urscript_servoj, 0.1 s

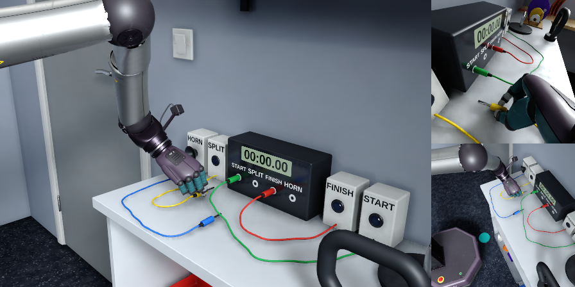R joints 21 80 46 93 60 -73 -5, 615 4 19, 42 6 -91, 14 -99 0, 2, tips 15 34 124, 16 56 126, 7 45 63, -10 42 56, -22 42 51. Torso joints 769. Camera 72 -801 469, 56 76 -32, 81 -59 0
servoj([0.3708, 1.4014, 0.8053, 1.6157, 1.0513, -1.2819, -0.0870])
rq_move(250)
set_thumb([0.015, 0.034, 0.124])
set_index([0.016, 0.056, 0.126])
set_middle([0.007, 0.045, 0.063])
set_ring([-0.010, 0.042, 0.056])
set_little([-0.022, 0.042, 0.051])
set_torso([0.769])

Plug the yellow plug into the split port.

servoj([0.3774, 1.3795, 0.8158, 1.6289, 1.0663, -1.2867, -0.0978])
rq_move(255)
set_thumb([0.016, 0.044, 0.122])
set_index([0.018, 0.048, 0.123])
set_ring([-0.010, 0.043, 0.056])
set_little([-0.021, 0.041, 0.051])
